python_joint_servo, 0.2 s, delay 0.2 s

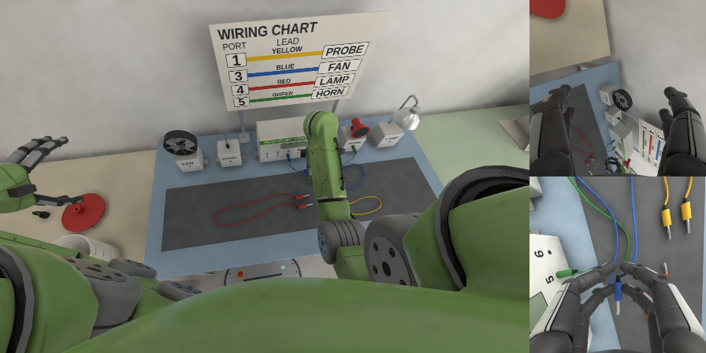R joints 3 -25 66 67 118 139 -49, 441 -253 90, -3 -13 -99, -98 18 1, 5, tips 19 -11 147, 18 11 147, -18 12 147, -18 -12 147. L joints 63 -20 71 93 161 157 -108, 397 439 348, 70 -11 -71, 69 -15 71, 126, tips 18 74 147, 18 -74 147, -18 -74 147, -18 74 147. Torso joints 753. Base. Head -9 63. Camera 95 -9 778, 45 -7 -89, -15 -99 0
right.servo_j([0.061, -0.437, 1.152, 1.163, 2.063, 2.434, -0.857])
right.gripper.move(0.005)
right.move_thumb(0.019, -0.011, 0.147)
right.move_index(0.018, 0.011, 0.147)
right.move_middle(-0.018, 0.012, 0.147)
right.move_ring(-0.018, -0.012, 0.147)
left.servo_j([1.092, -0.356, 1.241, 1.628, 2.807, 2.735, -1.886])
left.gripper.move(0.126)
left.move_thumb(0.018, 0.074, 0.147)
left.move_index(0.018, -0.074, 0.147)
left.move_middle(-0.018, -0.074, 0.147)
left.move_ring(-0.018, 0.074, 0.147)
torso.move(0.753)
base.move(0.000, 0.000, 0.000)
head.move(-0.149, 1.099)

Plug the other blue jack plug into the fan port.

right.gripper.move(0.006)
right.move_middle(-0.018, -0.006, 0.139)
right.move_ring(-0.018, 0.005, 0.139)
base.move(0.007, 0.015, -0.002)
